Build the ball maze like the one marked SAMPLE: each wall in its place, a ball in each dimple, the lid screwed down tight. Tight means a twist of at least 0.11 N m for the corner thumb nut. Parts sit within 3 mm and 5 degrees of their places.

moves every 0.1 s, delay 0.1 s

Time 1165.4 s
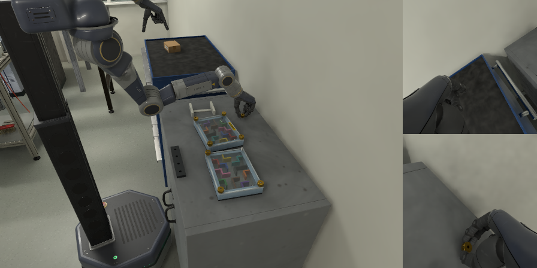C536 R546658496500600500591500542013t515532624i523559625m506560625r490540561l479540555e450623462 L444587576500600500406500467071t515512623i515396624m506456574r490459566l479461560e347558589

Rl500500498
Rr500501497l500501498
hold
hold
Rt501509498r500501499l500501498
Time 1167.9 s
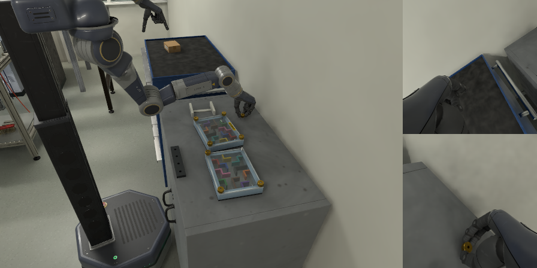C536 R546658496500600500591500542012t515532624i523558625m506560625r490542556l478542551e450623462 L444587576500600500406500467071t515512623i515396624m506456574r490459566l479461560e347558589

hold
hold
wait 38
Rt499509497i499496499m501496498
hold
hold
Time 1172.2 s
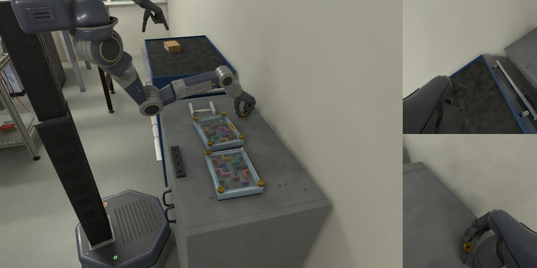C536 R546658496500600500591500542012t514532624i523559625m506561625r490543556l478542551e450623462 L444587576500600500406500467071t515512623i515396624m506456574r490459566l479461560e347558589

hold
hold
hold
Rt502509498
hold
hold
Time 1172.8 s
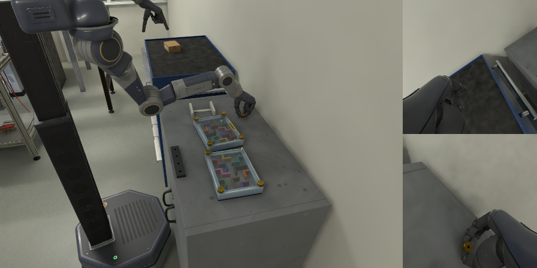C536 R546658496500600500591500542013t513532624i523558625m507561625r490543556l478542551e450623462 L444587576500600500406500467071t515512623i515396624m506456574r490459566l479461560e347558589

hold
hold
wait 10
R500497498
R500494498
R499490499
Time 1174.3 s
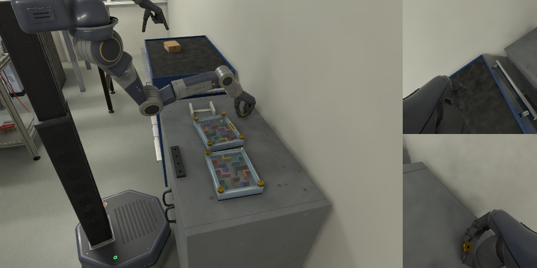C536 R546658496500600500591500542013t514532624i523559625m507561625r490543556l478542551e450623463 L444587576500600500406500467071t515512623i515396624m506456574r490459566l479461560e347558589

R498487499
R498483499
R499480498t502509497
R499477496500499501500
R499475490500497501500
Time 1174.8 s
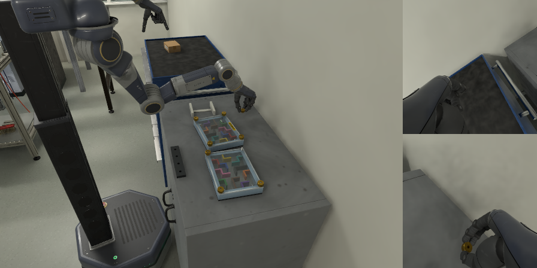C536 R545650495500600500591500542013t514532624i523559625m507561625r490543556l478542551e451622464 L444587576500600500406500467071t515512623i515396624m506456574r490459566l479461560e347558589

R498478478501492500500
R496482466501488500500
R494488460500486500500
R494492459500485500500t501511497i499494498m499495498
R494496458500485501500t501513496m499494498
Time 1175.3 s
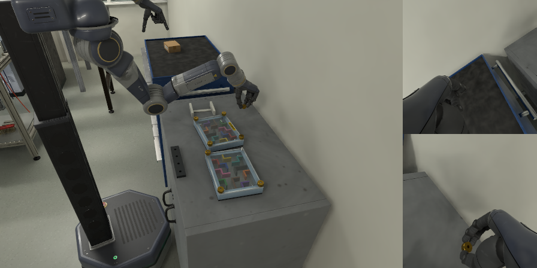C536 R544640483500600500583500556012t515532624i523559625m507561625r490543556l478542551e455622461 L444587576500600500406500467071t515512623i515396624m506456574r490459566l479461560e347558589

R495497458500485501500i499493498
R494498458500485500500e515498489
R493499458500484500500t501511497i499494498m500495498e515497489
R493499458500484500500t501508498i499495498m500496498
R493499458500485500500t501510497m500495498
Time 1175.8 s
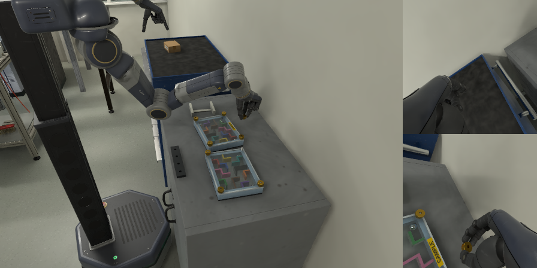C536 R541638460500600500563500578012t515532624i524559625m506560625r490543556l478542551e461622454 L444587576500600500406500467071t515512623i515396624m506456574r490459566l479461560e347559589

R493501458500485501500t501509498m500496499
R494502459500485501500
R494504460500485500500
R493507462500486500500
R494513470500489500500
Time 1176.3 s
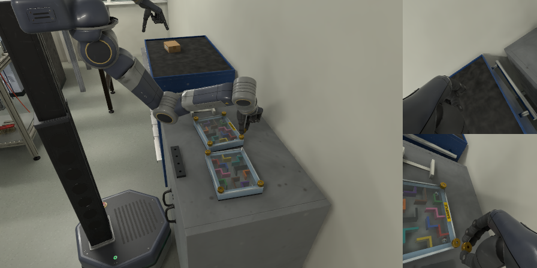C536 R537640436500600500535500594012t515532624i523558625m506560625r490543556l478542551e472620441 L444587576500600500406500467071t515512623i515396624m506456574r490459566l479461560e347559589

R497517480500492500500
R498512490
hold
hold
hold
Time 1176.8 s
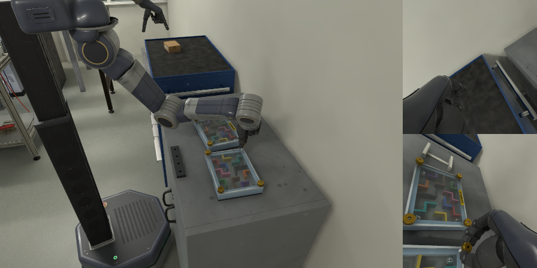C536 R536645428500600500526500597012t515532624i523558625m506560625r490543556l478542551e472620438 L444587576500600500406500467071t515512623i515396624m506456574r490459566l479461560e347559589

R499499499
hold
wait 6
Rt500509497i499496499m500496498
hold
hold
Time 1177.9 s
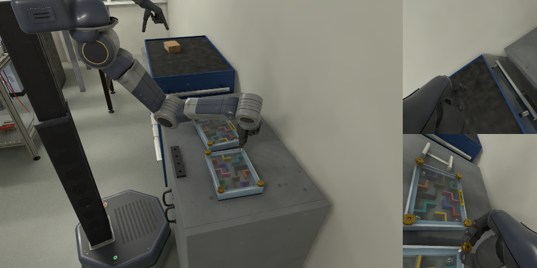C536 R536645428500600500526500596012t515532624i523559625m506560625r490543556l478542551e472620438 L444587576500600500406500467071t515512623i515396624m506456574r490459566l479461560e347558589

hold
hold
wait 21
Rt500508498i500495498m499495498
hold
hold
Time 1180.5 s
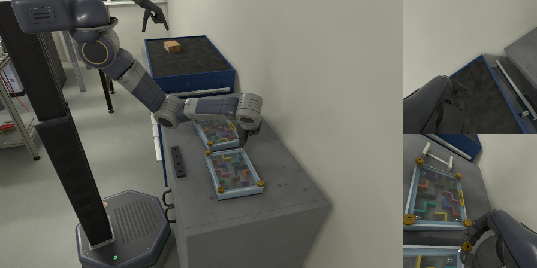C536 R536645428500600500526500596012t515532624i524558625m506561625r490543556l478542551e472620438 L444587576500600500406500467071t515512623i515396624m506456574r490459566l479461560e347558589

hold
hold
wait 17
R500501499
R501502499
R500503499
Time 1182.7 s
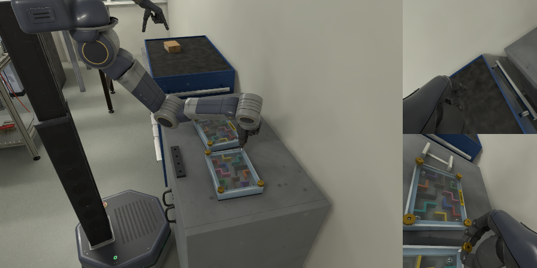C536 R536646428500600500526500596012t514532624i524558625m506560625r490543556l478542551e472620437 L444587576500600500406500467071t515512623i515396624m506456574r490459566l479461560e347558589

R499503499
hold
hold
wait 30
R500501499
R500502499
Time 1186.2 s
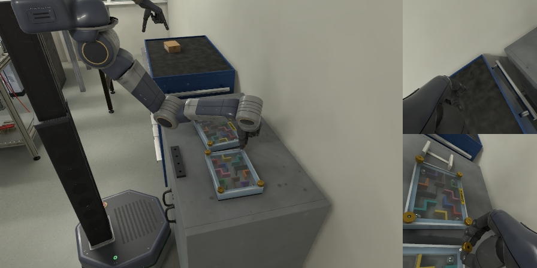C536 R536647428500600500526500596012t514532624i524558625m506560625r490543556l478542551e472620437 L444587576500600500406500467071t515512623i515396624m506456574r490459566l479461560e347558589

Rt502508498i498495499
R499502499
hold
R500501499
hold
